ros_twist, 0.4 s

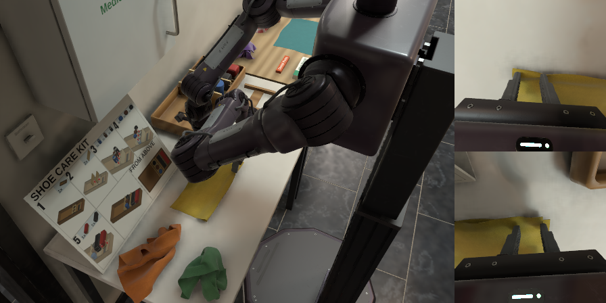R 437 -1 784, -14 -1 -99, 7 -100 0, 34. L 338 -13 783, 13 2 -99, -8 100 1, 33. Base. Camera -33 747 1781, 32 -59 -74, -88 -48 0

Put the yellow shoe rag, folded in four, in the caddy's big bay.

right_twist: {linear: {x: 0.000, y: 0.001, z: -0.006}, angular: {x: 0.00, y: 0.00, z: 0.00}}
right_gripper: {position: 0.034}
left_twist: {linear: {x: 0.002, y: 0.000, z: -0.006}, angular: {x: 0.00, y: 0.00, z: 0.00}}
left_gripper: {position: 0.033}
cmd_vel: {linear: {x: 0.000, y: 0.000}, angular: {z: 0.000}}
